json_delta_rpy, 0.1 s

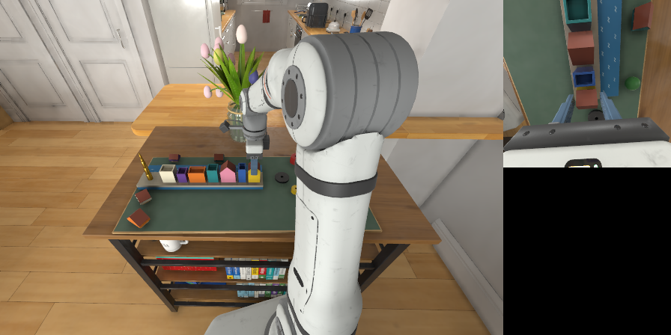R 511 -16 88, 0 0 -100, 97 -26 0, 48. Base. Head -15 42. Camera 4 128 553, 72 -19 -67, -26 -97 0

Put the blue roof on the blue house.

{"arm": {"position": {"x": 0.1, "y": 0.0, "z": 1.4}, "grip": 0.44}}
